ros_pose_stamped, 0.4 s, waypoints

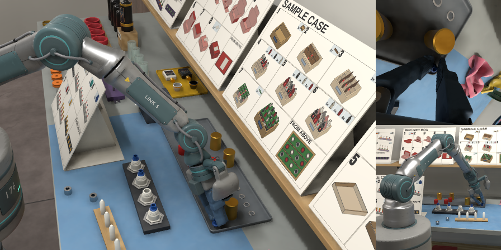R 784 -132 29, 35 -25 -90, 51 -75 41, 12. Base. Camera 713 -993 881, -2 84 -54, 100 4 2
pose: {position: {x: 0.7842, y: -0.1316, z: 0.0289}, orientation: {x: 0.927, y: 0.302, z: 0.132, w: 0.180}}
gripper: {position: 0.0115}
base: {forward: 0.0000, left: 0.0000, turn_left: 0.000}

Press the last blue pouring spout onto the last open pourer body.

pose: {position: {x: 0.7566, y: -0.1203, z: 0.0656}, orientation: {x: 0.878, y: 0.424, z: 0.154, w: 0.162}}
gripper: {position: 0.0000}
base: {forward: 0.0002, left: 0.0000, turn_left: 0.000}
